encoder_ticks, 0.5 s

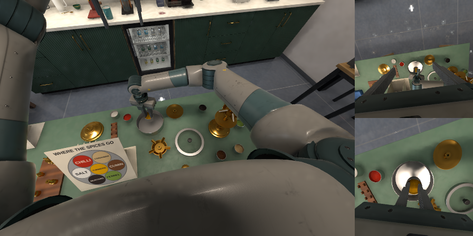R joints 71 5 -95 88 -109 83 -71, 543 83 117, 0 0 -100, -42 -91 0, 27. L joints 100 8 -67 53 83 -116 45, 733 79 539, 0 0 -100, 0 -100 0, 128. Torso joints 795. Base. Head -12 60. Camera 123 -13 763, 49 -11 -87, -21 -98 0
2856,2107,971,3047,808,2996,1244,27,3188,2143,1287,2654,2994,732,2565,128,795,0,0,2048,1911,2729

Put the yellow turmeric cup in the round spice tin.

2837,2093,959,3021,789,2975,1239,33,3188,2143,1287,2654,2994,733,2565,128,795,0,0,2048,1911,2729
